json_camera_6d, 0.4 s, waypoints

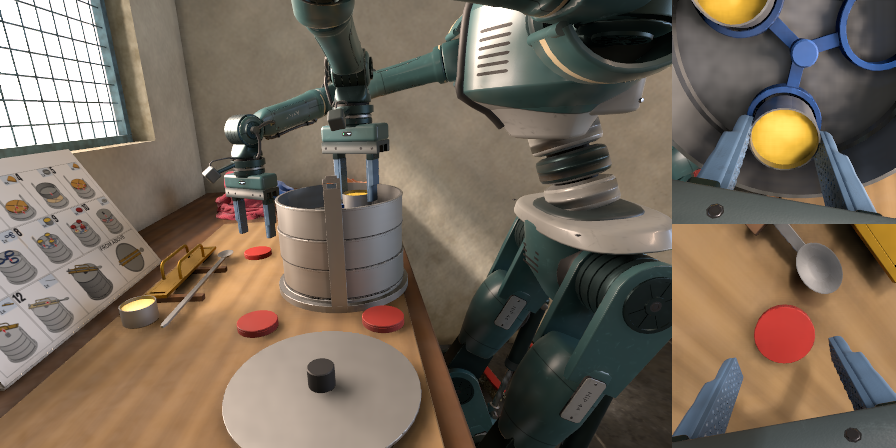R -171 12 838, 6 96 28, -83 -10 54, 72. L 39 -55 703, 6 96 28, -83 -10 55, 50. Base. Camera 306, -6 -96 -28
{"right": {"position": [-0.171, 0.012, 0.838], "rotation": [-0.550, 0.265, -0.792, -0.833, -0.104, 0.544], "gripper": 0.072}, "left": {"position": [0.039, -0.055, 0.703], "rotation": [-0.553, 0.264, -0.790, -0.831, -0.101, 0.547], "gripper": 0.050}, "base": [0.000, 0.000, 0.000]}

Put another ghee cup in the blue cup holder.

{"right": {"position": [-0.171, 0.012, 0.838], "rotation": [-0.549, 0.265, -0.793, -0.834, -0.103, 0.542], "gripper": 0.072}, "left": {"position": [0.040, -0.045, 0.706], "rotation": [-0.553, 0.265, -0.790, -0.831, -0.104, 0.546], "gripper": 0.040}, "base": [0.000, 0.000, 0.000]}
